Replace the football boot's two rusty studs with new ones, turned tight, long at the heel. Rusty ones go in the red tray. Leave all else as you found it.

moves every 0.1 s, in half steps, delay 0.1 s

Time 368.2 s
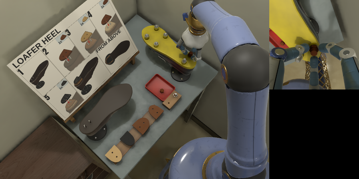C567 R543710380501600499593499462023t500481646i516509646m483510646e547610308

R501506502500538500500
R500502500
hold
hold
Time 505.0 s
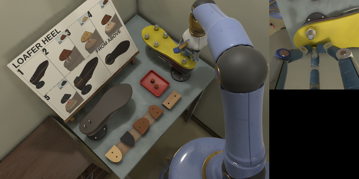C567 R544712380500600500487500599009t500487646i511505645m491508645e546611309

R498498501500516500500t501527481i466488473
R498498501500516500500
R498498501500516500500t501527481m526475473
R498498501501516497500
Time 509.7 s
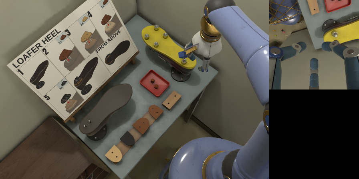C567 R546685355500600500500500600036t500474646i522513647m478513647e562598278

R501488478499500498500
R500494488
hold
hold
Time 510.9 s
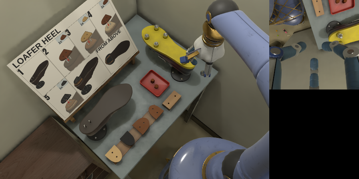C567 R546683351501600500500500600036t500474646i522513647m478513647e564598275

done
